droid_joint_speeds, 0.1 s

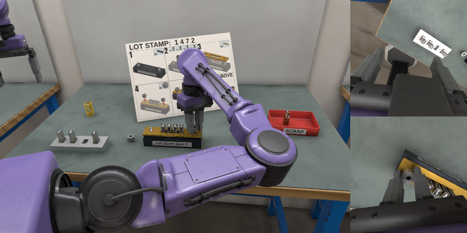R joints 137 93 57 105 -40 -132 44, 408 -496 66, -1 1 -100, -29 96 1, 23. L joints 138 -14 33 40 29 -120 73, 556 -6 249, 0 0 -100, 0 -100 0, 94. Torso joints 631. Camera -242 -290 519, 84 -19 -52, -25 -97 -5

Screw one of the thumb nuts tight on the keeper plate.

[0.00, 0.00, 0.00, 0.00, 0.00, 0.00, 0.00, 1.00, 0.00, 0.00, 0.00, 0.01, 0.00, 0.00, 0.00, 0.00, 0.000]
